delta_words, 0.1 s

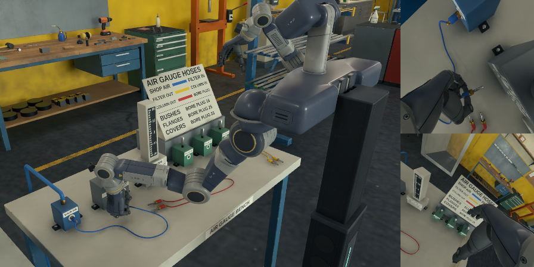R 130 360 1382, 0 100 0, -74 0 67, 96, tips 15 -12 123, 21 106 124, 4 106 125, -13 107 122, -28 104 102. L -258 808 1051, 45 64 62, 39 -77 51, 0, tips 17 -36 105, 20 -57 107, 7 -44 63, -10 -42 56, -22 -42 51. Base. Camera 850, 1 43 90, 100 -1 0

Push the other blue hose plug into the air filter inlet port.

R right 0 tipaway 0 L left 15 down 5 near 3 tipaway 0 open 1t503484491i502516490m500500500r500500500l500500500 B500500500
